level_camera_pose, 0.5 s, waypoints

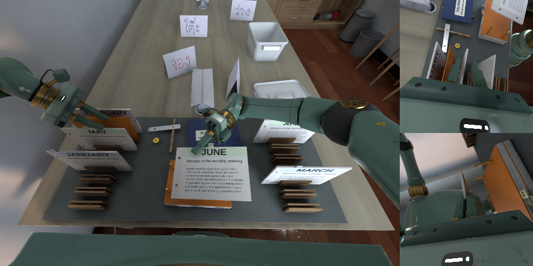R -10 445 232, -67 18 -72, 15 98 10, 5. L -301 398 307, 64 77 -1, -2 1 -100, 26. Base. Head 2 56. Camera 1343, 0 83 56, 100 0 0
R497611308433518428515598510005 L425600327564577499498501400026 B500500500 E500500

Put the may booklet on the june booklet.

R496615308433517428516598508000 L425599327564577499498501400026
